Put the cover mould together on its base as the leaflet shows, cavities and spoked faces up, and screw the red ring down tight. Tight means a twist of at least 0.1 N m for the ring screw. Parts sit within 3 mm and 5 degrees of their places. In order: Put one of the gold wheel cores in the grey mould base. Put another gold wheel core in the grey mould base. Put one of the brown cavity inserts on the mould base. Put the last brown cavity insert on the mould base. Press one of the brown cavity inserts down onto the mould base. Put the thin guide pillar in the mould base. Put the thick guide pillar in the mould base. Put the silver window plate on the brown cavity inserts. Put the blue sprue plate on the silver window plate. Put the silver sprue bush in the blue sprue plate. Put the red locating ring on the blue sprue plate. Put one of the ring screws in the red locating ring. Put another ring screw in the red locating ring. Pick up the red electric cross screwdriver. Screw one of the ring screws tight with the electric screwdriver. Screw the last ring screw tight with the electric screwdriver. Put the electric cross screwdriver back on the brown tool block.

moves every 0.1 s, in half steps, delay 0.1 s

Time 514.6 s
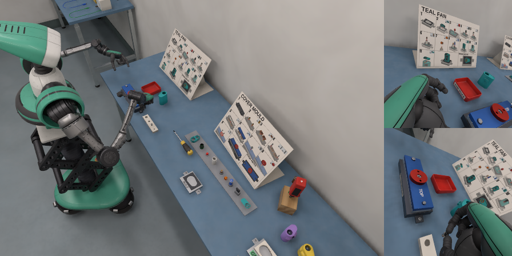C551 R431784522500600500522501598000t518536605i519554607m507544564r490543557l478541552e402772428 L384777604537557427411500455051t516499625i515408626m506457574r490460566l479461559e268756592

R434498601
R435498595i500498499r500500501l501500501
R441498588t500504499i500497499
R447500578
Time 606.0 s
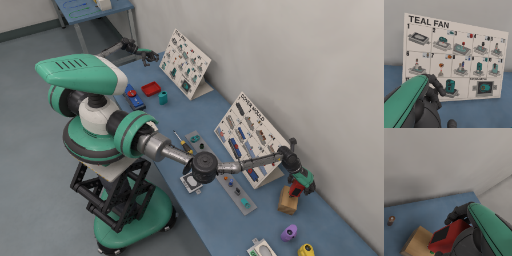C551 R621763384500600500593500463051t515512624i521578625m504580625r488580622l473583611e515714377 L438773606548567444424500435030t516484607i516422608m506457574r490460566l478461559e359730544

Rt500504500i500495500m500495500r500495500l499504498
Rt500504500i500495500m500495500r500495500l499508498
Rt500504500i500495500m500495500r500495500
Rt500501500i499500500m500495500r500495500
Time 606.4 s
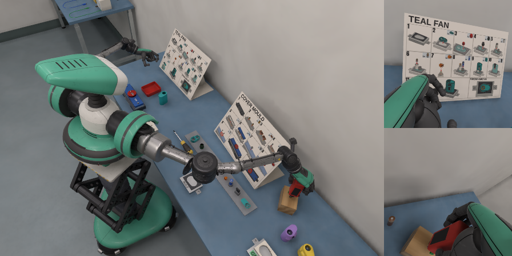C551 R621763384500600500593500463041t515517624i521572625m504573625r488574622l473584611e515714377 L438773606548567444424500435030t516484607i516422608m506457574r490460566l478461559e359730544

Rt500505499i500497499m500499500r500494500
Rt501518497i500491498m500497499
Rt502530492i500485496m500495498r500497499l500499500
Rt503534490i499483495m500493497r500496499
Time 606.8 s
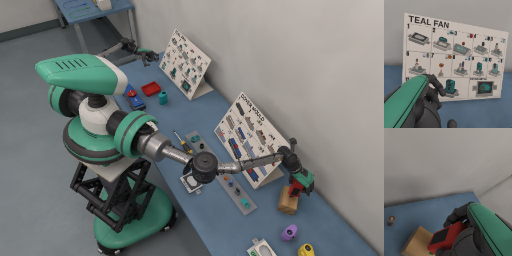C551 R621763384500600500593500463037t515518624i521571625m504571625r488570622l472590609e515714377 L438773606548567444424500435030t516484607i516422608m506457574r490460566l478461559e359730544

Rt502533490i499482495m501491497r500495499l500499500
Ri499481495l500498501
Rt501529492i500483496m501492498
R500496498t500523495i500486497m500494499r501496499l500499500
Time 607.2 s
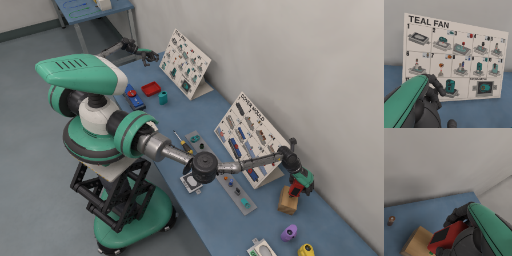C551 R621763384500600500593500463036t516520624i521571625m504571625r487570622l472588609e515714377 L438773606548567444424500435030t516484607i516422608m506457574r490460566l478461559e359730544

R500484498l500501500
R502464500t500523494m500494498l500502499
R502438500t500527493i499485496m500493498
R500420500t501530491i499483495m501492497
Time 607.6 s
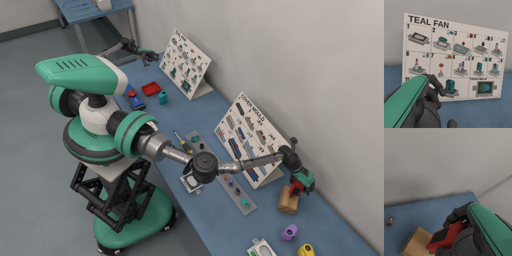C551 R622759384500600500593500463036t516519624i522571626m504571625r488570622l473587610e515714377 L438773606548567444424500435030t516484607i516422608m506457574r490460566l478461559e359730544

R498408498t501533490i499481495m501491497r500495499
R498408498
R493422495
R489438491
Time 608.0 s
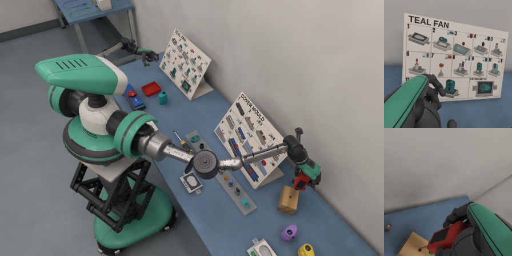C551 R621744384500600501593501463036t516520624i522570626m504571625r487570622l473586610e517713380 L438773606548567444424500435030t516484607i516422608m506457574r490460566l478461559e359730544

R487454487498500498500
R487466487
R489482491
hold
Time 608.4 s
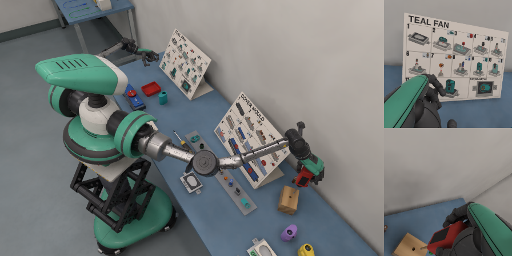C551 R619734382500600500593500463036t516520624i522570626m504571625r487570622l473586610e516712379 L438773606548567444424500435030t516484607i516422608m506457574r490460566l478461559e359730544

hold
hold
hold
Rt500532490r501494498 B499501500
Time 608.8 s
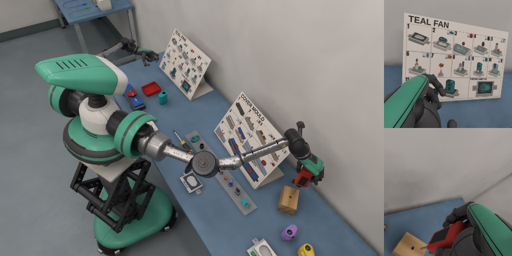C551 R619734382500600500593500463036t516520624i522570626m504571625r487570622l473586610e516712379 L438773606548567444424500435030t516484607i516422608m506457574r490460566l478461559e359730544

B495505500
B490512500
B484519500
B479525500
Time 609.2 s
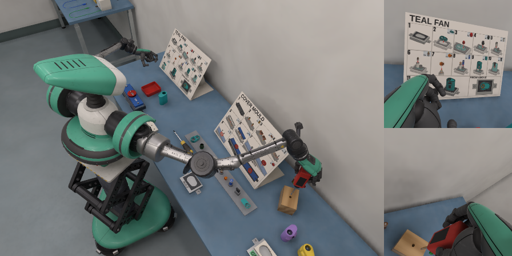C551 R614735381500600500593500463036t516520624i522570626m504571625r488570622l473586610e510712378 L433773605547568444424500435030t516484607i516422608m506457574r490460566l478461559e354730543

B474530501
B471535501
B467538500
B465542500
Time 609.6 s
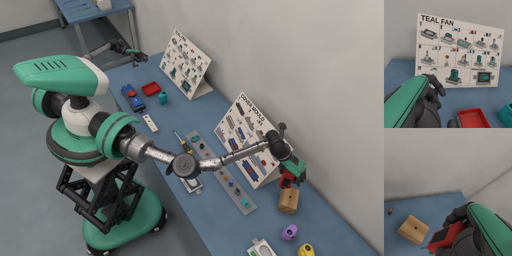C551 R599735379500600500593500463036t516520624i522570626m504571625r488570622l473586610e498712377 L417773603548568444424500435030t516484607i516422608m506457574r490460566l478461559e341730542

B462544501
B461546501
B461546500
B462545500
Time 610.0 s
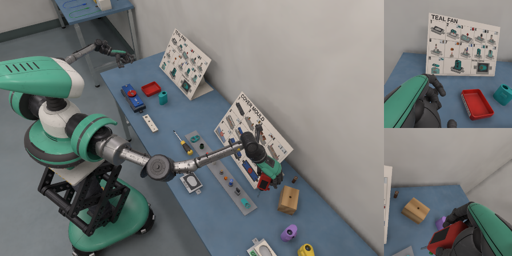C551 R575734377500600500593500463036t516520624i522570626m504571625r488570622l473586610e475712374 L394773600548567444424500435030t516484607i516422608m506457574r490460566l478461559e318730538

B463543501
B465541501
B468537500
B472533500
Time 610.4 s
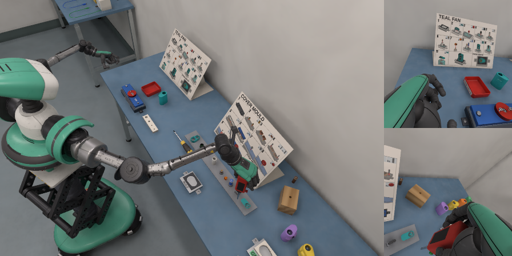C551 R553734374500600500593500463036t516520624i522570626m504571625r488570622l473586610e453712371 L371772597548567444424500435030t516484607i516422608m506457574r490460566l478461559e295730536

B477528501
B482522500
B487515500
B492509500
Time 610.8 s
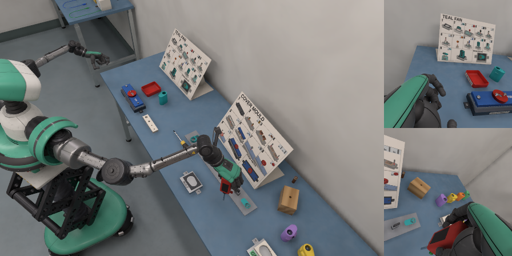C551 R538734372500600500593500463036t516520624i522570626m504571625r488570622l473586610e436712369 L356773596548567444424500435030t516484607i516422608m506457574r490460566l478461559e278730533

hold
hold
hold
hold
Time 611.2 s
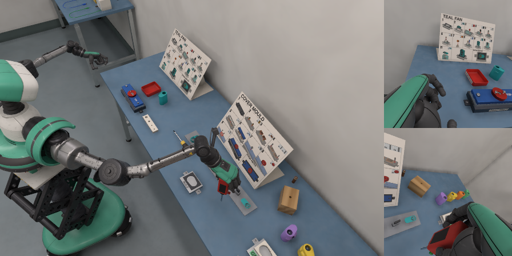C551 R537734372500600500593500463036t516520624i522570626m504571625r488570622l473587610e434712368 L355773595548567444424500435030t516484607i516422608m506457574r490460566l478461559e277730533

hold
hold
hold
hold
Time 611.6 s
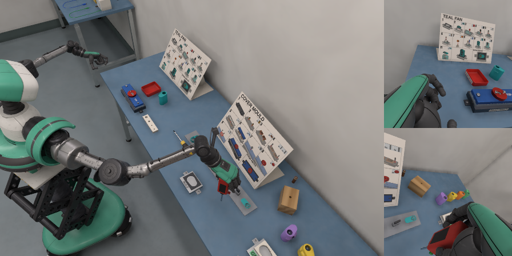C551 R537734372500600500593500463036t516520624i522570626m504571625r488570622l473587610e435712369 L355772595548567444424500435030t516484607i516422608m506457574r490460566l478461559e277730533

R498496520500498500500
R496492543500494500500
R493488571500490500500
R491484589500488500500
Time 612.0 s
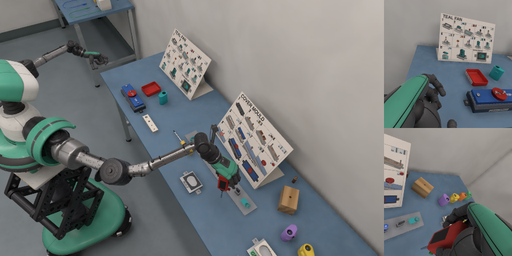C551 R537734379500600500594500467036t516520624i522570626m504571625r488570622l473587610e435712370 L356772595548567444424500435030t516484607i516422608m506457574r490460566l478461559e277730533

R491484607500486500500
R491482615498484500500
R490484620498482500500
R490482620500484500500
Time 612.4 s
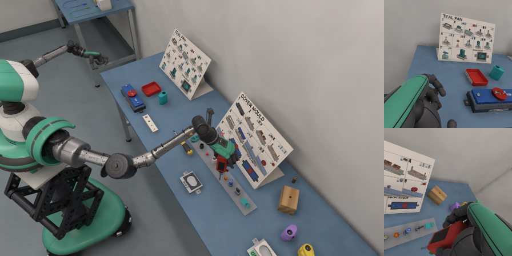C551 R536731402500600499597500477035t516520624i522570626m504571625r488570622l473587610e439714379 L356773595548567444424500435030t516484607i516422608m506457574r490460566l478461559e277730533

R490482618500484500500
R488482618500484500500
R484482618500482500500
R478484617500480500500
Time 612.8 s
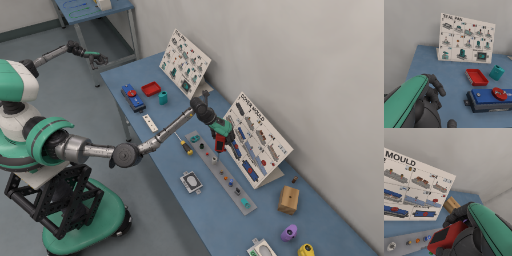C551 R535729426499600500599501489035t516520624i522570626m504571625r488570622l473588610e442714393 L356773595548567444424500435030t516484607i516422608m506457574r490460566l478461559e277730533

R463486610500478498500e502500536
R444490604500476498500e502504516
R427492592500474500500e497510494
R414494581500472502500
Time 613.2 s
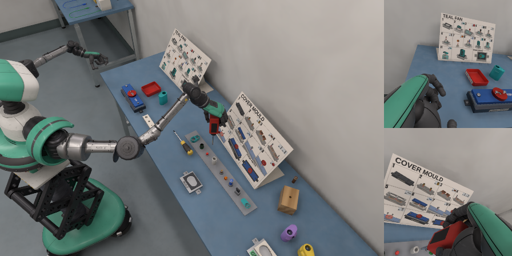C551 R526727448500600499600500505035t516520624i522570626m504571625r488570622l473588610e442715397 L355773595548567444424500435030t516484607i516422608m506457574r490460566l478461559e277730533

R402496568500472502500
R398498563500472502500
R395498559500472502500
R395498559500470502500
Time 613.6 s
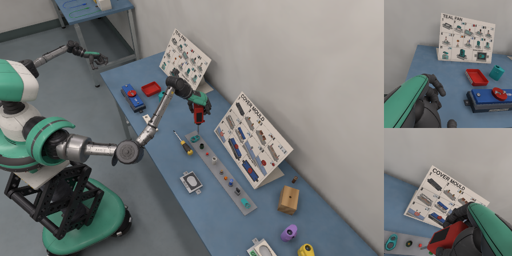C551 R509727461500600499598500522035t516520624i522570626m504571625r488569622l473588610e442717394 L355773595548567444424500435030t516484607i516422608m506457574r490460566l478461559e277730533

R395498559498470502500
R396498563498470502500e501500508
R398496564500472500500
R400496566500472500500t499532490i497482494r501495498
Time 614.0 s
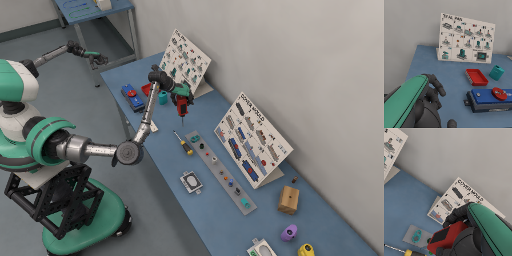C551 R486727476501600498590500544035t516520624i522570626m504571625r488569622l473588610e442718394 L355773595548567444424500435030t516484607i516422608m506457574r490460566l478461559e277730533

R400496568500470502500
R402496570500470502500
R405496572500472500500
R405496574498472500500
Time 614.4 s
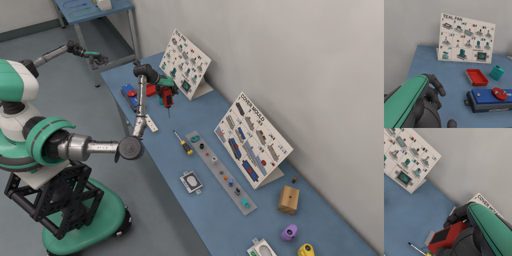C551 R469727489501600499581500559035t514520624i520570625m504571625r488569621l473588610e442720400 L355773595548567444424500435030t516484607i516422608m506457574r490460566l478461559e277730533

R405496574498470500500
R407498574500470500500e492498561
R407498576500472500500
R409500575500472500500
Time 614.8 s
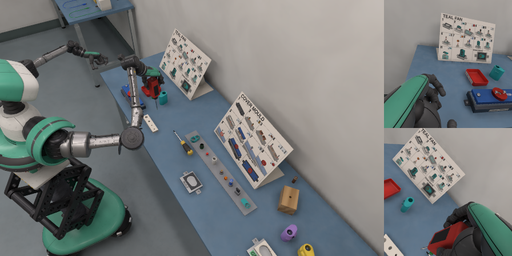C551 R451727505501600498567501574035t514520624i520570625m504571625r488569621l473588610e441721413 L355773595548567444424500435030t516484607i516422608m506457574r490460566l478461559e277730533

R411504579500472500500t501532490r501496499
R416512581500472500500
R418516585500474500500
R422522588500474500500
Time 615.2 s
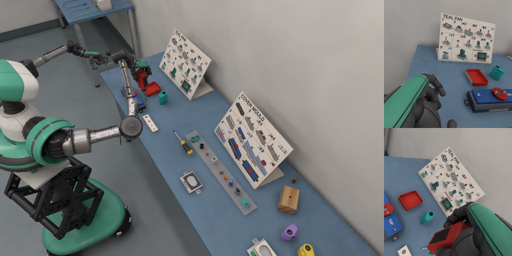C551 R434729522501600497551502586035t514520624i520570625m504571625r488570621l473588610e437721428 L355773595548567444424500435030t516484607i516422608m506457574r490460566l478461559e277730533

R427524590502474500500e462500566
R431528589502474500500e458498564
R436526585502476500500e456498561
R441526576502478498500e455500557
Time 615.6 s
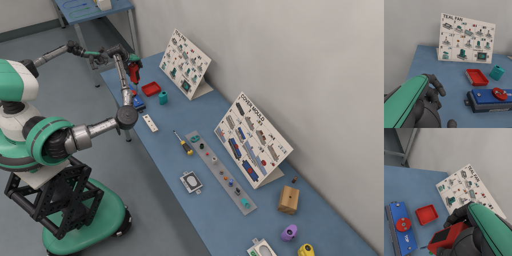C551 R419735540501600497535502594035t514520624i520570625m504571625r488570621l473588610e430721443 L355773595548567444424500435030t516484607i516422608m506457574r490460566l478461559e277730533

R450524565502482498500
R461524552502486500500
R475526533502490500500
R487526515
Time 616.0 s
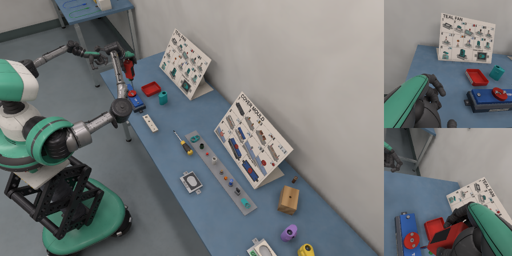C551 R410741554502600498523502597035t514520624i520570625m504571625r488569621l473588610e420722454 L355773596548567444424500435030t516484607i516422608m506457574r490460566l478461559e277730533

R496518504
hold
hold
hold
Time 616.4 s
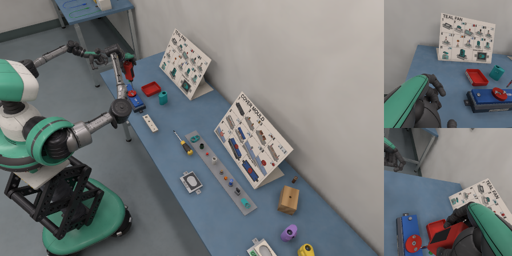C551 R409744555502600498522501597035t514520624i520570625m504571625r488569621l473588610e420723454 L355773595548567444424500435030t516484607i516422608m506457574r490460566l478461559e277730533

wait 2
R500494498
hold
R500494498
Rt502532490i500482495r500497499
hold
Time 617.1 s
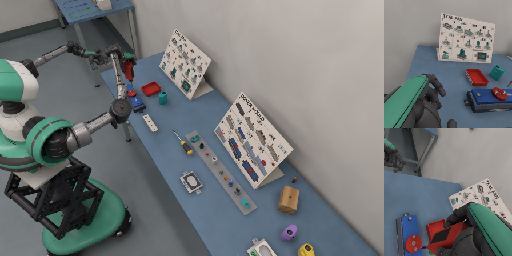C551 R409744555502600498522501597035t514520624i520570625m504571625r488570621l473588610e420723454 L355773595548567444424500435030t516484607i516422608m506457574r490460566l478461559e277730533

hold
R492504499498500498500
R484512500
R484516500498500496500
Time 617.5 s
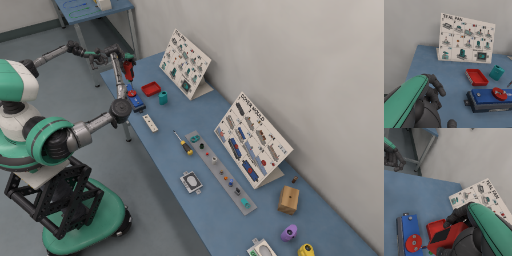C551 R408744555503600498522502597035t514520624i521570625m504571625r488570621l473588610e420723454 L355773595548567444424500435030t516484607i516422608m506457574r490460566l478461559e277730533

R490516499
hold
R498502498
hold
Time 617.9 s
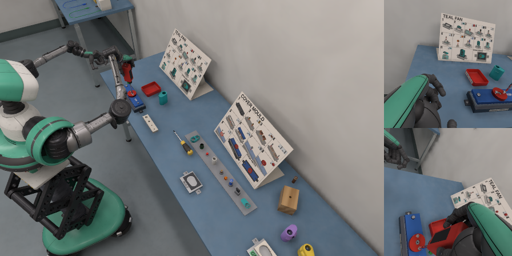C551 R407748555504600497522502597035t514520624i521570625m504571625r488570621l473588610e419724455 L355773595548567444424500435030t516484607i516422608m506457574r490460566l478461559e277730533

hold
R498500500
R498504500
R500508498500498500500
R500508498
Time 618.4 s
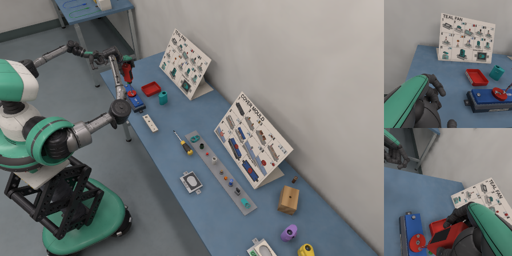C551 R406748555504600497522502597035t514520624i521570625m504571625r488570621l473588610e419725455 L355773595548567444424500435030t516484607i516422608m506457574r490460566l478461559e277730533

R500496498500500500500
Rt503532490m500490496
hold
R500498500
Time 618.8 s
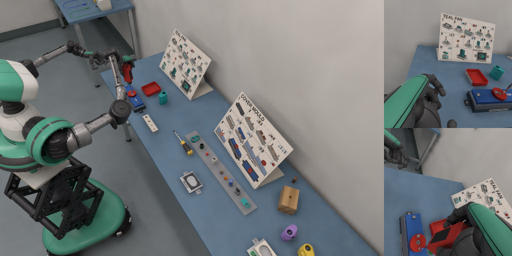C551 R406748555504600497522502598035t515520624i521570625m504571625r488570621l473588610e419725454 L355773595548567444424500435030t516484607i516422608m506457574r490460566l478461559e277730533

hold
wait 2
R500496500
R502496500
hold
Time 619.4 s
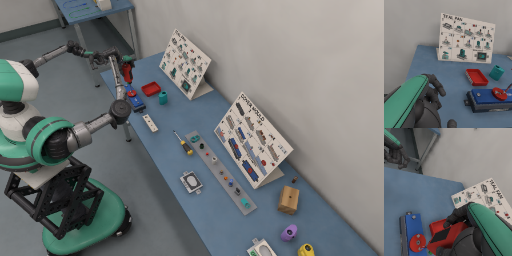C551 R406748555504600497522502598035t516520624i521570625m503571625r488569621l473588610e419725454 L355773595548567444424500435030t516484607i516422608m506457574r490460566l478461559e277730533

R504494498502500498500
R502496498
hold
R498500500
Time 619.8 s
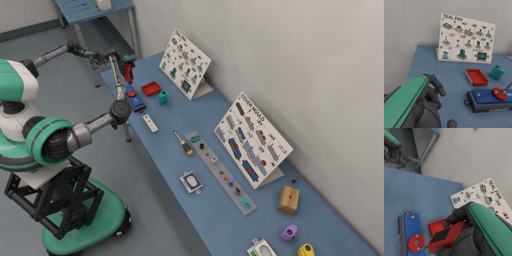C551 R407748555505600498522501598035t516520624i521570625m503571625r488569621l473588610e419725454 L355773595548567444424500435030t516484607i516422608m506457574r490460566l478461559e277730533

R498500500
R500502498
R500504498
hold
